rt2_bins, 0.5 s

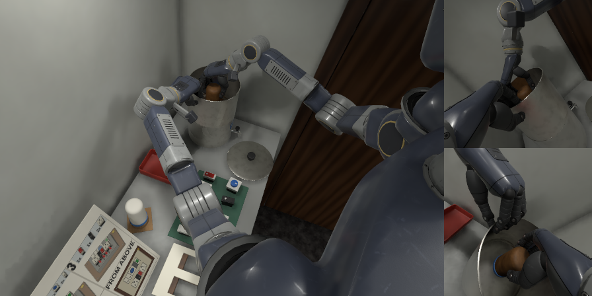R 642 -214 949, 0 0 -100, 89 46 0, 44, tips 15 17 124, 21 76 126, 4 77 126, -13 67 121, -28 70 109. L 626 -129 973, 15 -44 -89, -28 84 -46, 0, tips 16 -38 124, 22 -52 125, 4 -54 126, -12 -65 122, -27 -75 109. Base. Camera 100 284 1638, 40 -43 -81, -64 -76 9

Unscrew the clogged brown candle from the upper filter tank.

0 127 127 129 128 129 200 177 128 128 128 128 128 128 128 128 128 128 128 128 128 128 128 128 128 128 128 128 128 255 128 128 128 128 128 128 128 128 128 128 128 128 128 128 128 128 128 128
